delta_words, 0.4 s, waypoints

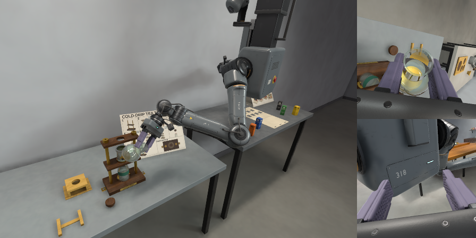R 399 227 1365, 9 -10 -99, -100 -4 -9, 81. L -137 465 678, -41 68 -61, -57 -71 -41, 41. Base. Camera 757, 2 42 90, 100 -5 0

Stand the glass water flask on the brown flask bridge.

R right 0 L left 23 up 68 tipnear 14 cw 18 tipright 12 close 40 B500500500
